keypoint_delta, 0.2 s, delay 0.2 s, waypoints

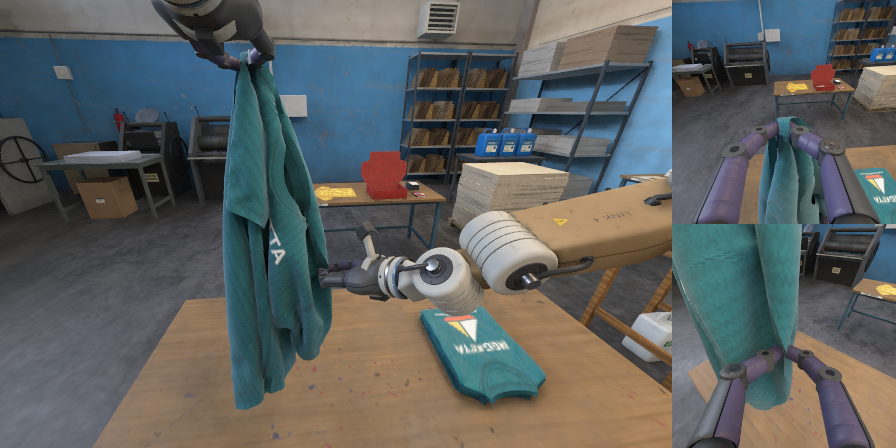R -17 282 407, -66 38 65, 71 3 71, 0, tips 0 -9 147, 0 7 148. L -125 -61 404, -7 24 97, 100 0 7, 0, tips 0 6 147, 0 -10 148. Base. Head -13 24. Camera 804, 0 41 91, 100 0 0

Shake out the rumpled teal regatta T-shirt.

R518490499501501501501501501t500528483i500460472 L478501496515507498515507500t500473483i500539474 E500500
